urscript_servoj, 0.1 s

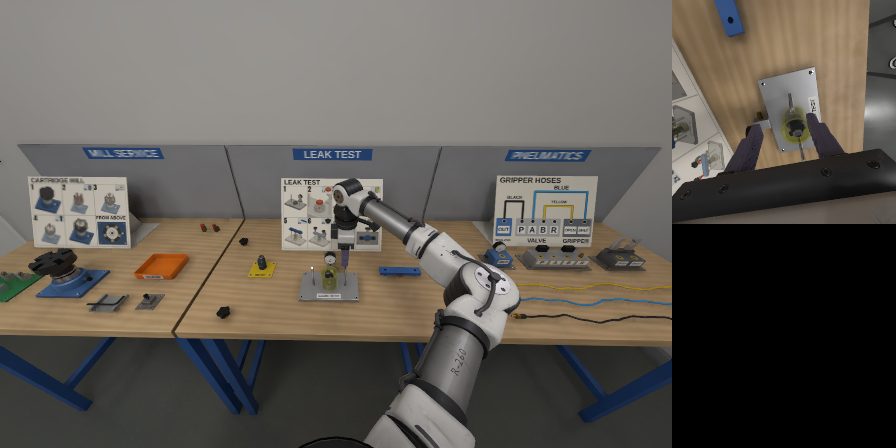R joints 48 91 -82 90 92 -97 -47, 796 -28 133, 1 2 -100, -100 2 -1, 58. Torso joints 684. Base. Head 0 34. Camera 258 0 624, 82 0 -57, 0 -100 0
servoj([0.8396, 1.5882, -1.4319, 1.5723, 1.5981, -1.6926, -0.8153])
rq_move(120)
set_torso([0.684])
set_base([0.000, 0.000, 0.0000])
set_head([0.0001, 0.6021])

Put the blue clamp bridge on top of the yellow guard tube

servoj([0.8895, 1.6070, -1.4481, 1.4816, 1.6048, -1.6810, -0.9542])
rq_move(125)
set_torso([0.679])
set_base([0.000, 0.000, 0.0002])
